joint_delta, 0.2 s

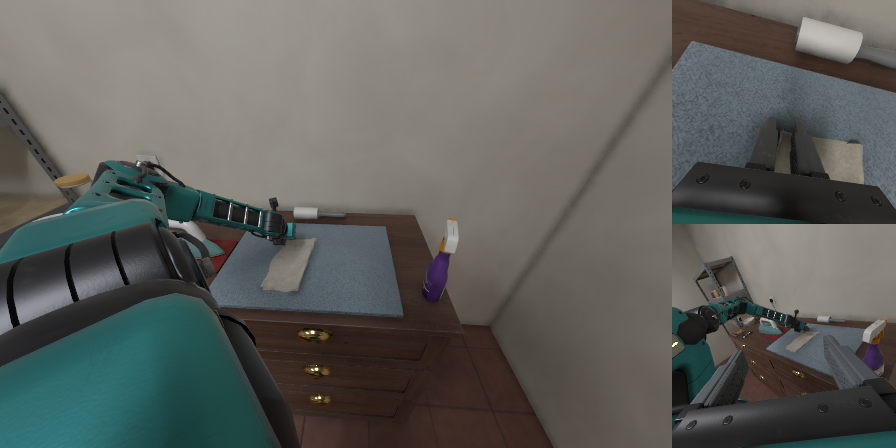R joints 32 37 -15 126 -65 65 -27, 346 -53 386, -5 99 -10, 99 4 -14, 94. L joints -1 86 -37 85 -153 35 93, 389 671 40, 45 53 -72, 76 -66 -1, 20. Torso joints 260. Camera 98 67 532, 54 62 -56, 75 -66 0

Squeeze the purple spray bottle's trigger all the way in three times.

hold
